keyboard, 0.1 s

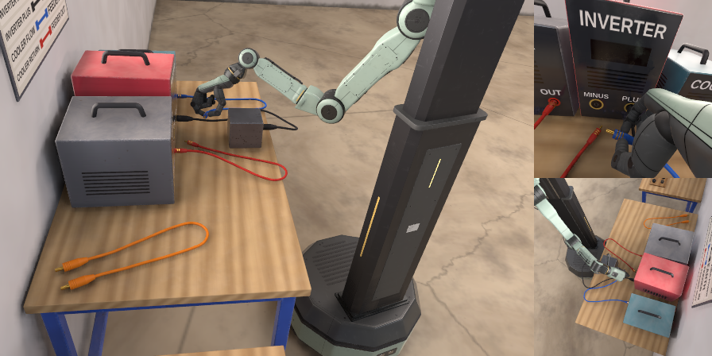R -154 839 1422, -9 90 -43, -98 0 20, 3, tips 22 39 129, 25 68 131, 8 54 76, -14 52 68. Base. Camera 1725, 5 61 79, 100 -8 0

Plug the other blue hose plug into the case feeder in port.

> d1 s13 e1 x3
